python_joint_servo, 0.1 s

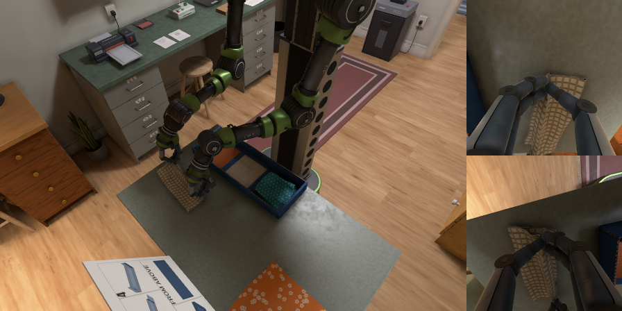R joints -16 7 91 -17 -56 -154, 580 -93 50, 8 -1 -100, -99 10 -8, 0, tips 0 -7 146, 12 5 147, -12 5 147. L joints -17 9 87 -18 -56 -155, 585 118 38, 5 0 -100, 100 6 5, 0, tips 0 10 145, 12 -3 146, -12 -3 147. Torso joints 700. Base. Camera 828 678 950, -38 -52 -77, -75 65 -7
right.servo_j([-0.273, 0.116, 1.592, -0.294, -0.978, -2.690])
right.gripper.move(0.000)
right.move_thumb(0.000, -0.007, 0.146)
right.move_index(0.012, 0.005, 0.147)
right.move_middle(-0.012, 0.005, 0.147)
left.servo_j([-0.299, 0.157, 1.523, -0.311, -0.984, -2.712])
left.gripper.move(0.000)
left.move_thumb(0.000, 0.010, 0.145)
left.move_index(0.012, -0.003, 0.146)
left.move_middle(-0.012, -0.003, 0.147)
torso.move(0.700)
base.move(0.000, 0.000, 0.000)

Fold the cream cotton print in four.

right.servo_j([-0.279, 0.107, 1.574, -0.302, -0.963, -2.677])
right.gripper.move(0.001)
right.move_thumb(0.000, 0.001, 0.143)
right.move_index(0.012, -0.004, 0.144)
right.move_middle(-0.012, -0.001, 0.144)
left.servo_j([-0.296, 0.154, 1.482, -0.301, -0.963, -2.707])
left.move_thumb(0.000, 0.004, 0.143)
left.move_index(0.012, 0.002, 0.144)
left.move_middle(-0.012, 0.003, 0.144)
